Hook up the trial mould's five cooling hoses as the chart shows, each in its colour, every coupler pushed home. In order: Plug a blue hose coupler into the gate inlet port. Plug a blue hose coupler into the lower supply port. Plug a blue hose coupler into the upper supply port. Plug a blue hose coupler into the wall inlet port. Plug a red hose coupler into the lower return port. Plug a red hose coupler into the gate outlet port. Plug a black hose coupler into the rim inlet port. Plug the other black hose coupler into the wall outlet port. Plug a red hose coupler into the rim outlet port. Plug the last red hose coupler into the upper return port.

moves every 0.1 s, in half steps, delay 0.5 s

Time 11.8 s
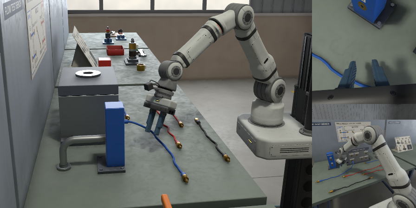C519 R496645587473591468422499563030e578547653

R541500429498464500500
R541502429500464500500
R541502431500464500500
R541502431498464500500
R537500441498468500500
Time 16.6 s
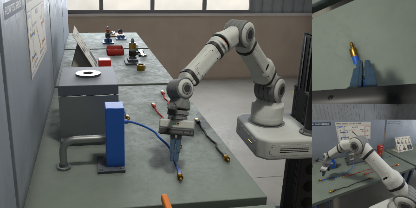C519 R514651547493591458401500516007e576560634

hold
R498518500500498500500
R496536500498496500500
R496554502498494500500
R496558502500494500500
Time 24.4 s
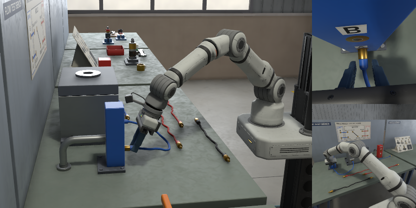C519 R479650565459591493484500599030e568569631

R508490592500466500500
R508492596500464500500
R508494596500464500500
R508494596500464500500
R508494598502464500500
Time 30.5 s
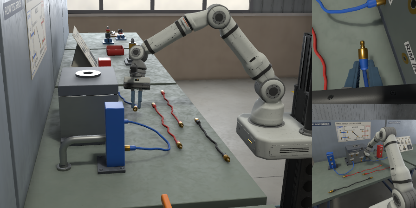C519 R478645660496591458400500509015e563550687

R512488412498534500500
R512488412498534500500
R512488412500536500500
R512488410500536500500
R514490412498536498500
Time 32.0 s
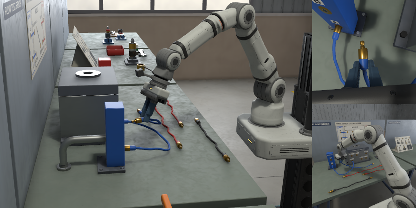C519 R488634590463591481453500588015e579546654

R506496478500510500500
hold
hold
hold
R482498496
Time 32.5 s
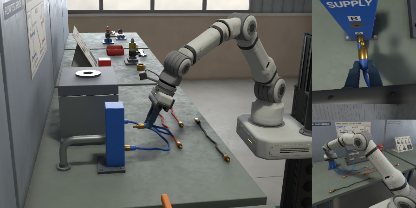C519 R491631569459591492481500598015e578555639

R466496495
R462498495
R472498497
R482496496
R486498498
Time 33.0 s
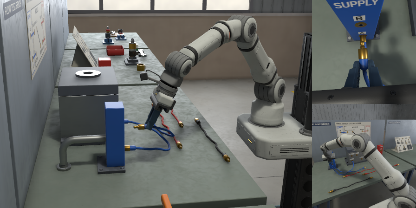C519 R491631567459591493484500599015e578556637

R490502498
R494504498
R492502500
R488498498
R480498498
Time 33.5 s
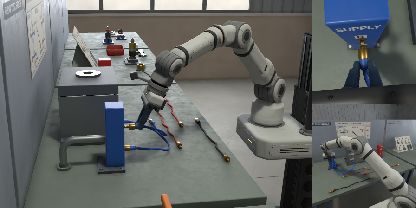C519 R483630566459591493484500599015e573562635

R472500497
R472500497
R468500495
R474500497
R480500498
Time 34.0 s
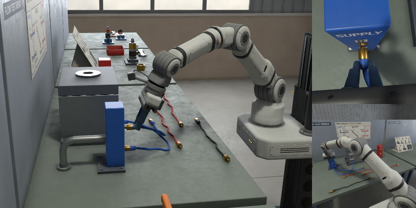C519 R481631566460591493484500599015e571564634

R490500500
R502500502
R504500502
R504498502
R504498502500502500500
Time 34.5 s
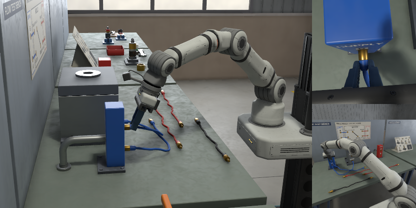C519 R479631565461592494484500599015e568568632

hold
hold
R504498502500500500515
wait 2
R502498500
R502498500
R514482504500502500500
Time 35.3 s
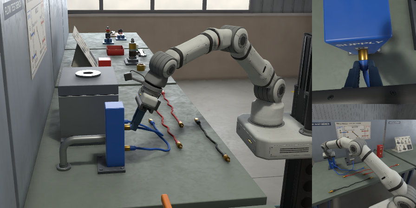C519 R479631565459591493484500599015e570566633

R524468514500504500500
R523476540500514500500
R511496566500528500500
R504510584500536500500
R504512588500538500500
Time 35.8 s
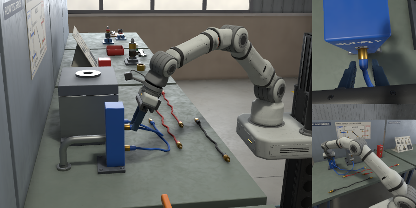C519 R479631565459591493484500599030e570565634

R502514590502538500500
R502516590502538500500
R504516592500538500500
R504514592500538500500
R504514590500538498500
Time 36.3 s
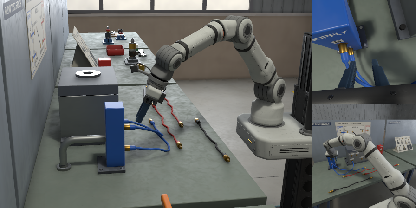C519 R483627578458591500502501600030e575556640

R504516588502538498500
R504516590502538500500
R504514590500538500500
R504514590500540500500
R504514590502540500500
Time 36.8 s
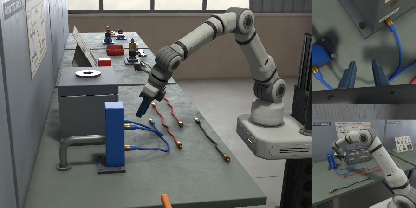C519 R484631602460591515536501593030e577550649

R506516588502538500500
R506516588500538500500
R506514590500538500500
R506514586502536500500
R505512568502530500500
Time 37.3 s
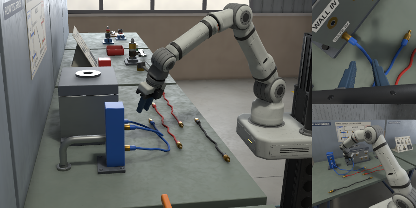C519 R485636626469591528567500575030e577547656

R503508548500522500500
R503504526
hold
hold
hold
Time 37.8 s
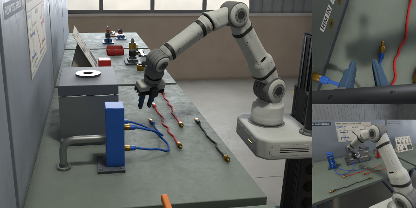C519 R487640650480591537588500547030e575545664

R508512500500502500500
R516530502500506500500
R526548503500508500500
R532558503500508500500
R532560503500506500500
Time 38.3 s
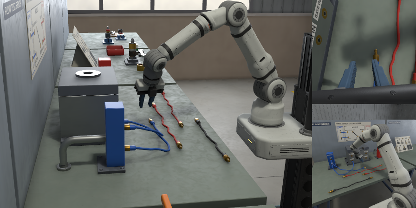C519 R488641656484591539592500538030e574545666

R524556502500506500500
R512548502
R504536500
R502524500
R500512500
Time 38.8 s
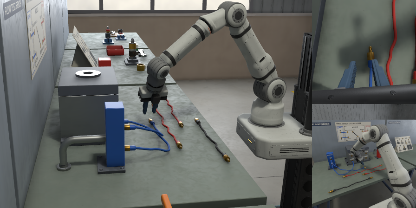C519 R493650657485591540594500534030e573546665

R500504500
R500502500500500500469
hold
hold
hold
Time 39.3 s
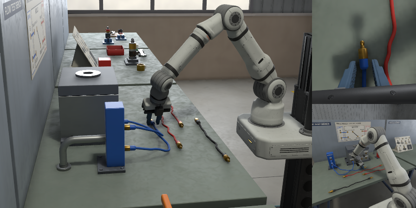C519 R496662657487590540595500531030e570549663

hold
hold
hold
hold
R498480496
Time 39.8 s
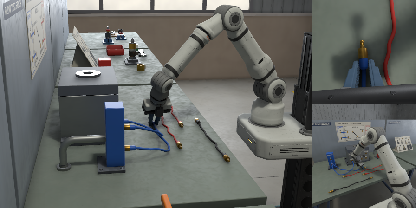C519 R496662657487590541595500531016e570549663

R494458490500498500500
R490446482500486500500
R488452478500474500500
R486464478500466500500
R486472478500464500500
R488478478500464500500
R488478478500464500500
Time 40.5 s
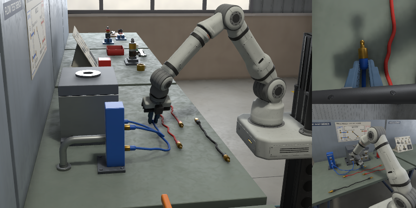C519 R496658656486591540595500532015e571548663

R488480478500464500500
R488480478500464500500
R488478478500464500500
R490478478500464500500
R488478476500462502500
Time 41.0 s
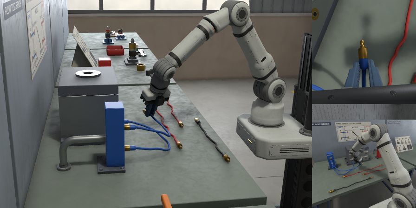C519 R492649650476591535582500558015e577544664

R488478476500462502500
R490478476500464500500
R490480478500464500500
R488480478500464500500
R490478476500464500500
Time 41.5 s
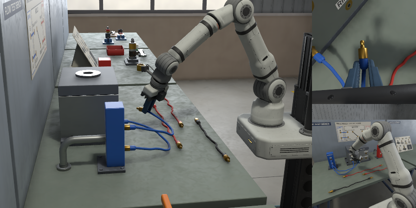C519 R489643644466591525558500582015e580542665

R490478476498464500500
R490478476498464500500
R490478478500464500500
R492480478500464500500
R494484482500472500500
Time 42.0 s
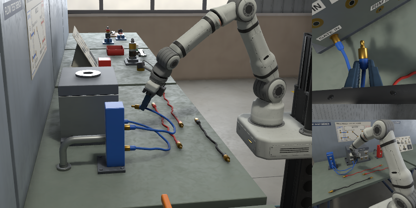C519 R485638638459590512527500596015e583540667

R494488488500480500500
R498494492
R500498498500496500500
hold
hold
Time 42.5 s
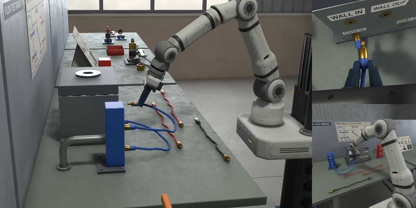C519 R483632632458591497493500600015e584539669

R482498496
R466496495
R462498495
R470498495
R480498496
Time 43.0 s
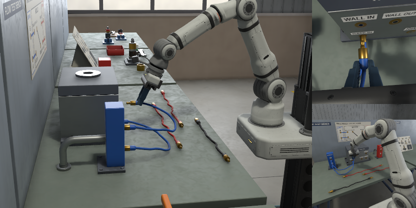C519 R482631630458591493484500599015e584539669

R488500498
R492502500
R494504498
R492500498
R488498498
